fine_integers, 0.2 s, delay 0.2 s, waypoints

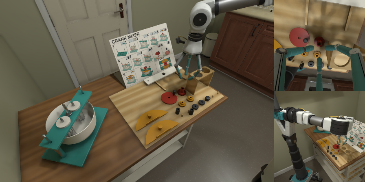R 278 -503 134, 0 0 -100, -79 -61 0, 35, tips 0 -24 199, 21 12 199, -21 12 199. Base. Camera 216 132 616, 35 -62 -70, -89 -45 -5
27796,-50306,13402,-28190,13798,-27,3482,0,-2389,19925,2054,1186,19919,-2065,1187,19933,0,0,0

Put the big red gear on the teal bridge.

27664,-50333,12422,-28336,13634,13,3448,0,-2395,19922,2009,1143,19913,-2077,1183,19927,9,-20,6
